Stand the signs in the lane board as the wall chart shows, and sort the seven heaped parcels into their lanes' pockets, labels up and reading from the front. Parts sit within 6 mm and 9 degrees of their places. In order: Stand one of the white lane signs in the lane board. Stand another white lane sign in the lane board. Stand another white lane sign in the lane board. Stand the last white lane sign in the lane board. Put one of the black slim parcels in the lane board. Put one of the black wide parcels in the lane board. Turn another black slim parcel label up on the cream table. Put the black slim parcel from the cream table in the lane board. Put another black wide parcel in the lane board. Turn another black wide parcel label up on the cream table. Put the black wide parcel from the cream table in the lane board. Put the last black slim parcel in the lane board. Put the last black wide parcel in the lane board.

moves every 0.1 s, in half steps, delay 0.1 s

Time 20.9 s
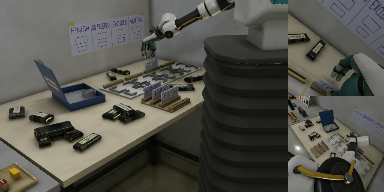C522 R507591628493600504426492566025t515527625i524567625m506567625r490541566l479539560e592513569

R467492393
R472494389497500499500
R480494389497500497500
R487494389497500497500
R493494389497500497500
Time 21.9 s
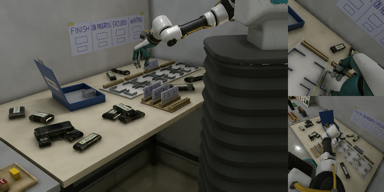C522 R500590577496600501426496567025t515527625i524567625m506567625r490541566l479539560e599525562

R525500392497500497500
R530500394
R532500400
R530504409499500496500
R525516425
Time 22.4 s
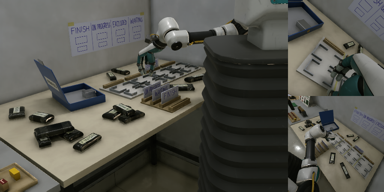C522 R506590552498600500426498567025t515527625i524567625m506567625r490541566l479539560e606546542

R516530445
R509542470
R503544489
R501538497
R499528498
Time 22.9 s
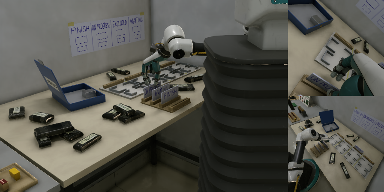C522 R510597540500600500426500567025t515527625i524567625m506567625r490541566l479539560e609557522

R499514498
hold
hold
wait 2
R497498499
R496500501
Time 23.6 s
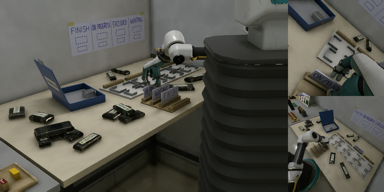C522 R510601541499600500426500567025t515527625i524567625m506567625r490541566l479539560e609558520

hold
hold
hold
Rt500504500i500497500m500496500
Rt500506500i500495500m500495500
Ri500495500m500495500
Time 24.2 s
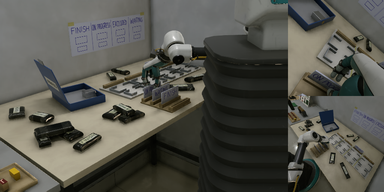C522 R510601541499600500426500567021t515529625i524565625m506565625r490541566l479539560e609558520

Rt500505500i500495500m500495500
Rt500505500i500495500m500495500
Rt500505500i500495500m500495500
Rt500505500i500495500m500495500
Rt500505500i500495500m500495500
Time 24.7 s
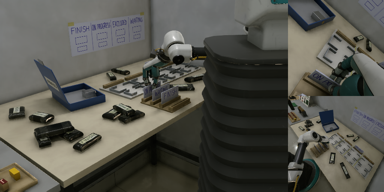C522 R510601541499600500426500567005t515537625i524557626m506557626r490541566l479539560e609558520

Rt500505500i500494500m500495500
Rt500506498i499498499m500498499
Rt501514494i498495497m500495496r500500497l500500498
Rt502521490i498492495m499492494l501500497
Rt502519492m499491495r500500497
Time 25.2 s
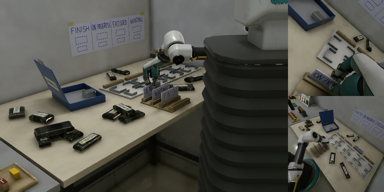C522 R510601541499600500426500567000t515541624i523554625m506554625r490541564l479539558e609558520

Ri498491496m499490495r500500497l501501497
R497494499
R497484499r500500497l500500498
R499472498r500500497l500500498
R499460498
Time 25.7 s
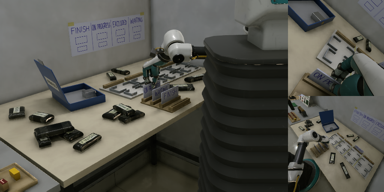C522 R510600541499600500426500567000t515541624i523554625m505554625r490541560l479540554e609558521

R499452503r500501498l500501498
R493448517
R487452538
R478468565503500501500r499501499l500501499
R474482584
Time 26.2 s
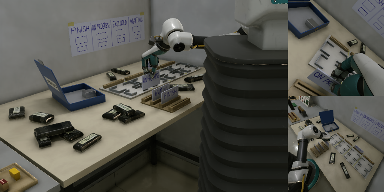C522 R509589546499600500426500567000t515541624i523554625m505554625r490541557l479541552e608552532

R470490591503500503500
R470492591r500501499
R470494591503500503500
R470494591503500503500
R468494592
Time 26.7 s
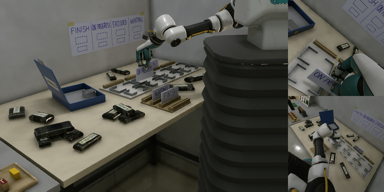C522 R502588568497600502426497567000t515541624i523554625m505554625r490543556l478542551e602530558

R468496592503500503500
R470498591503500503500
R472500592503500503500
R472500590503500503500
R472502586503502503500
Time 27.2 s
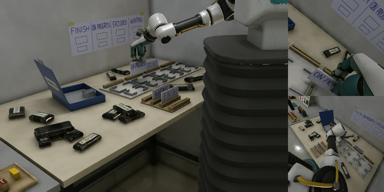C522 R495588591495600503426494567000t515541624i523554625m505554625r490543556l478542551e595523564

R474502579503502503500
R478504570503500503500
R481506560
R485512546503500501500
R491518530
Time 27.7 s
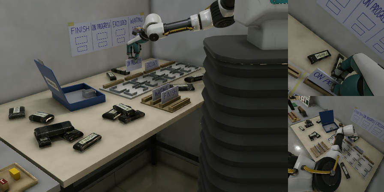C522 R489589609493600504426492567000t515541624i523554625m505554625r490543556l478542551e586530561

R495524512
R499522503
R499516498
R501506497503500501500
hold
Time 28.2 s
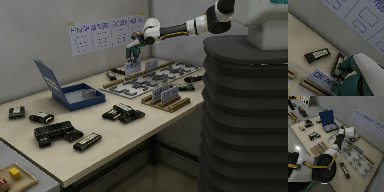C522 R488595612493600505426491567000t515541624i523554625m505554625r490543556l478542551e581535557

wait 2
R499496498
hold
R499498498499500498500
R501500497
R501502497499498498500
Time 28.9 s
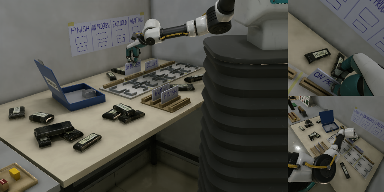C522 R488595612493600506426491567000t515541624i523554625m505554625r490543556l478542551e581536556

R503506495499496496500
R503504495
R501504496499498496500
hold
hold
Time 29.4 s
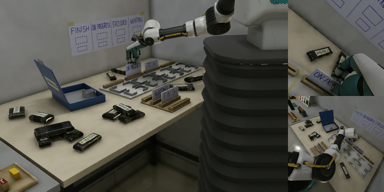C522 R488597612495600505425493565000t515541624i523554625m505554625r490543556l478542551e580536556

hold
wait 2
R503496497
hold
R503496497
hold
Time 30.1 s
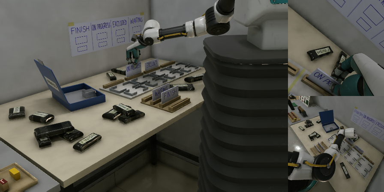C522 R488597612496600504425494565000t515541624i523554625m505554625r490543556l478542551e580537556

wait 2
R499500498
R499504498
R499506498
R501506497
R501504497
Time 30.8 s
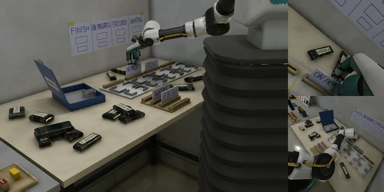C522 R488598612496600504425494565000t515541624i523554625m505554625r490543556l478542551e579537555

R501504497
R501504497
R501506497
R501506497
R499506498
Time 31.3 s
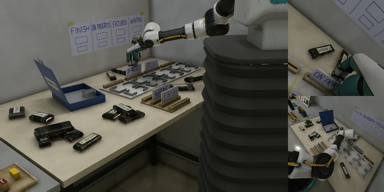C522 R489600612496600504425494565000t515541624i523554625m505554625r490543556l478542551e578538554

hold
hold
R501496497
hold
hold
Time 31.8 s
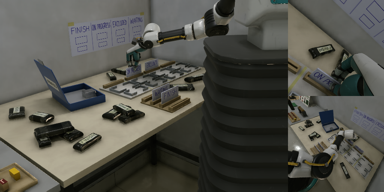C522 R488601612496600505425494565000t515541624i523554625m505554625r490543556l478542551e578539554

hold
hold
hold
Rt501512496i499494498m500494497
Rt500503499i500499499m500499499
Rt500499500i500502500m500502500
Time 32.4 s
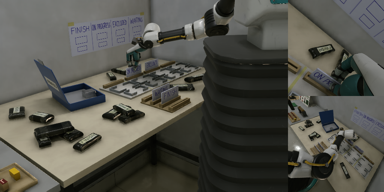C522 R488601612496600504425494565000t515541624i523554625m505554625r490543556l478542551e578539554

Rt500497500i500504500m500503500
Rt500493500i500506500m500506500r500500501l500500501
Rt500487500i500511500m500511500r500499502
Rt500490500i500508500m500509500r500498506l501498505
Rm501505500r500499504l500499503
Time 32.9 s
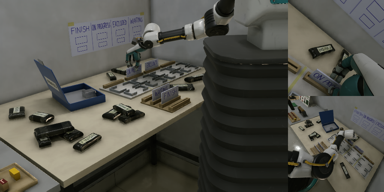C522 R488601612496600504425494565018t515530624i524564625m505564625r490542558l478541552e578539554

Rl500499502
Rr500500502l500500502
Rl500500503
Rr500500502l500500502
Rr500500502l500500502
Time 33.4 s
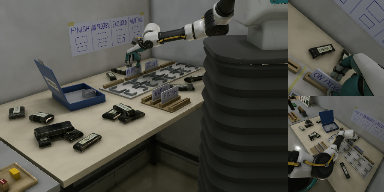C522 R488601612496600504425494565024t515527624i524566625m506566625r490541563l478540558e578539554

Rr500500502
Rr500500502
Rr500499502l501499501
R501486496
R501472496
R503456489
R507446477
R516454449
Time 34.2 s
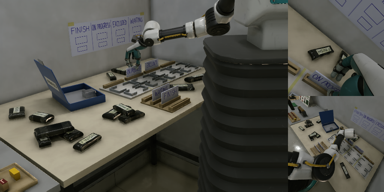C522 R489597611496600505425494565024t515527624i524566625m506566625r490540566l479539560e580536556

R524472423
R533488404497500499500
R536492399
R538492398
R540494400497500497500
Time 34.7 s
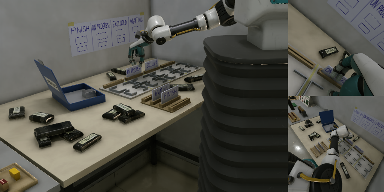C522 R494591594496600504425494565024t515527624i524566625m506566625r490540566l479539560e593528562

R541494402
R539496404
R539496404497502499500
R541498402
R543498401497500497500
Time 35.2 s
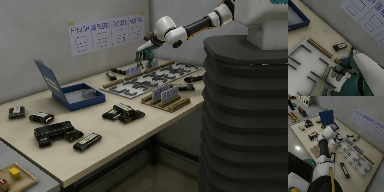C522 R504590571497600503425495566024t515527624i524566625m506566625r490540566l479539560e603524562

R543498403
R543498403497500499500
R543498403
R544498405497500499500
R546498406499500496500
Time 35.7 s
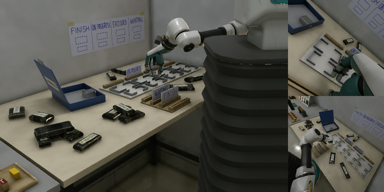C522 R515590548497600502425497566024t515527624i524566625m506566625r490540566l479539560e614541543

R547500410
R545500415
R537512430497500499500
R524530451
R513542473
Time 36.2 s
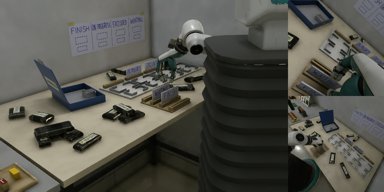C522 R526590528499600501425499567024t515527624i524566625m506566625r490540566l479539560e623556504

R505546488
R501538496
R499530498
R497516499
R497506497
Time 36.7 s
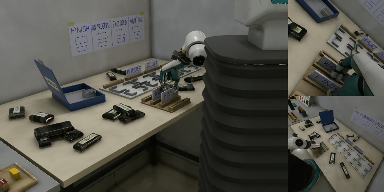C522 R528600525499600500425499566024t515527624i524566625m506566625r490540566l479539560e626556496

hold
hold
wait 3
R497498499
R496498499
hold
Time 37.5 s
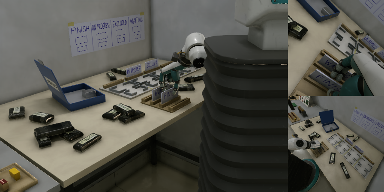C522 R528601525499600500425499567024t515527624i524566625m506566625r490540566l479539560e626556496

hold
hold
Rt500504500i500497500m500496500
hold
Rt500504500m500496500
Rt500504500i500497500m500496500
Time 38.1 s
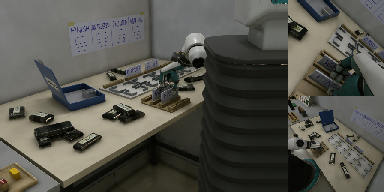C522 R528601525499600500425499567018t515530624i524564625m506563625r490540566l479539560e625556496

Rm500496500
Rt500503500i500497500m500496500
Rt500504500i500497500m500496500
Ri500497500m500496500
Rt500504500i500497500m500496500
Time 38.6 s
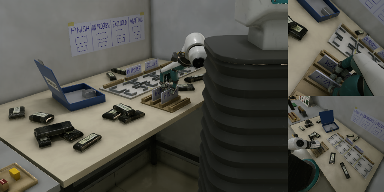C522 R528601525499600500425499567007t515536624i524559625m506557625r490540566l479539560e625556496

Rt500504500i500497500m500495500
Rt500504500i500496500m500495500
Rt500499500m500501500
Ri500496501
Ri500496500m500501499
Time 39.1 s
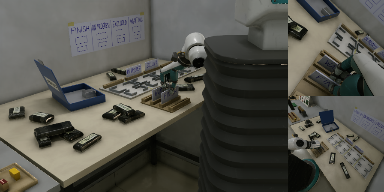C522 R528601525499600500425499567002t515537625i524555625m507554626r490540566l479539560e625556496

Rt500503499i500500499m500498499
Rt501512497i499497498m499494498r500500498l500500498
Rt502519493i498494497m499491496r500500497l500500497
Rt502520492i498491496m499490495r500500497l501500497
R497492499t502518493r500500497l501501497
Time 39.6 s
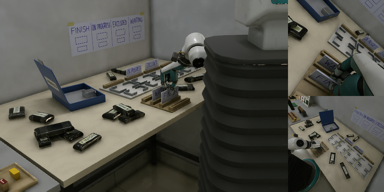C522 R528601525499600500425499567000t515540624i524553625m506553625r490540564l479539557e625556496

R497482499r500500497
R496466499i498492497r500500497l500500498
R494452502r500500497l500500498
R487438506
R481430512r500501497l500501498
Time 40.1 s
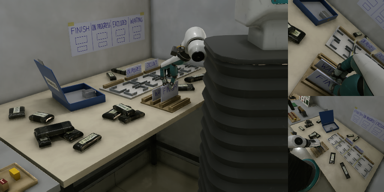C522 R527594525499600500425499567000t515540624i524553625m506553625r490540560l479540554e625556497

R464432526
R450442543
R436464557502500499500m499490495r500501499l500501499
R426484567
R421498570503502501500
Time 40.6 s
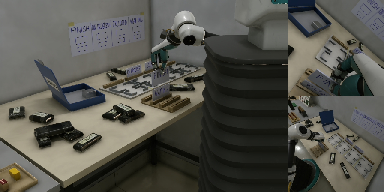C522 R517582535499600500425499566000t515540624i524553625m506553625r490541557l479541552e615556519

R419500571503502503500r499501499
R421502569503500503500
R419504569
R421506570503500503500
R422508572
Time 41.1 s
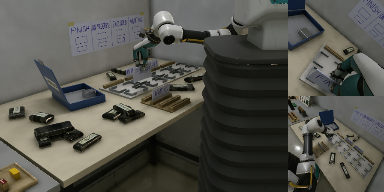C522 R498583552498600502426497567000t515540624i524553625m506553625r490542556l478542551e598551539

R424508572503500503500
R421508570503500503500
R423510568
R424512565503500503500
R429512562
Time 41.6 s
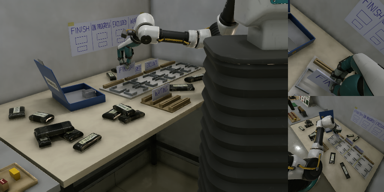C522 R480586570496600503426495567000t515540624i524553625m506553625r490542556l478542551e581551541

R436512556503500503500
R445512546
R454512540503500503500
R467518527
R478524517
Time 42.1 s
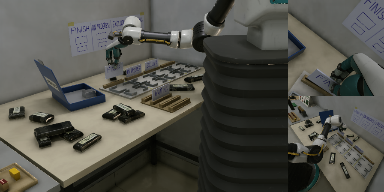C522 R465589583494600504426493567000t515540624i524553625m506553625r490542556l478542551e564550538

R492526507
R498522501
R501512497
hold
Rt501518493i498493497m499489494r500501499
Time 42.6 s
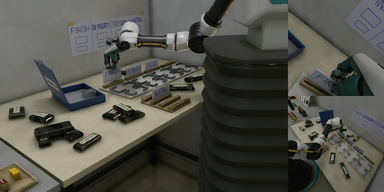C522 R463595585494600505426492567000t515540624i524553625m506553625r490542556l478542551e559550536

hold
hold
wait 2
R503496497
hold
hold
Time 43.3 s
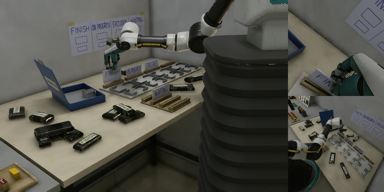C522 R464595584494600505426492567000t515540624i523553625m507552625r490543556l478542551e559550535

R502494499
hold
hold
R501498497500498500500
hold
R501498497499498498500
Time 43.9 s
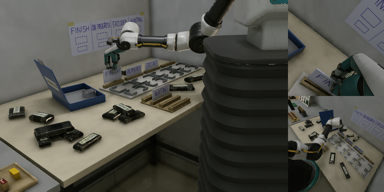C522 R464595585494600505426492566000t515540624i523553625m507552625r490543556l478542551e560550536

R501498497499498498500
R501498497499496498500i499494498
hold
R501498497499498498500
R501500496499498498500
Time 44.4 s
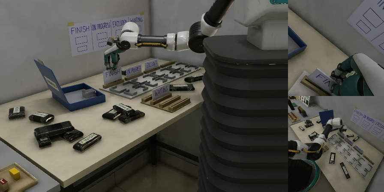C522 R464595584495600504424494565000t515540624i524554625m507552625r490543556l478542551e559550536

R501500496499496498500
hold
hold
hold
R502498499499500498500
R503498501m498488493
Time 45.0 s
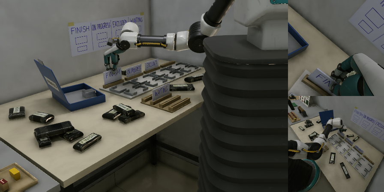C522 R464596584496600504423495563000t515540624i524554625m507552625r490543556l478542551e559550536

R502498499501500497500
hold
R501496497
hold
hold
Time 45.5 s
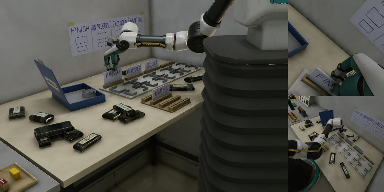C522 R464596584498600504423496563000t516540624i524554625m509552624r490543556l478542551e558549536

R502498499
R502502499
R501504497
R501506497
R501510497
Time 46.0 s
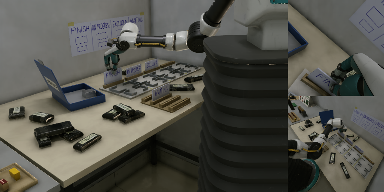C522 R464597585498600504423496563000t516540624i524553625m509552624r490543556l478542551e558549536

R501496497
hold
hold
hold
hold
Ri498495498m496488493
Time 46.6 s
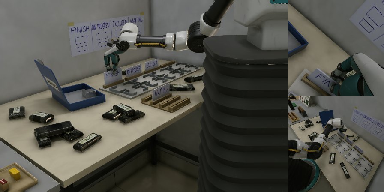C522 R464597585498600504423496563000t516540624i524553625m509552624r490543556l478542551e558549536

R499496496
R497496497
R496496495t502518493m504490494
hold
hold
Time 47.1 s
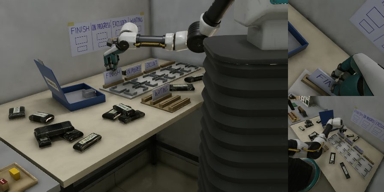C522 R464597584498600504423496563000t514540624i523554625m503552624r490543556l478542551e558549535

R501496497m498488493
hold
hold
R501500497
R502504499
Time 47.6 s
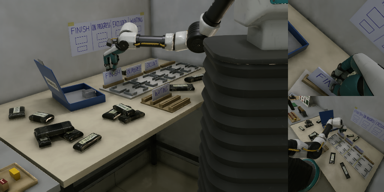C522 R463596584498600504423496563000t515540624i523554625m505552624r490543556l478542551e558549535

R501506497
R501508497
R501506497
R501508497
R501506497t500518493
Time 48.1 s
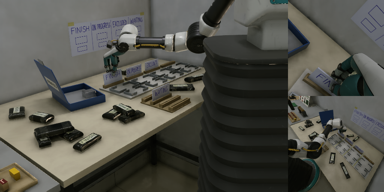C522 R464599584498600504423496563000t515540624i523554625m505552624r490543556l478542551e558550535

R501506497
hold
R501500497
hold
hold
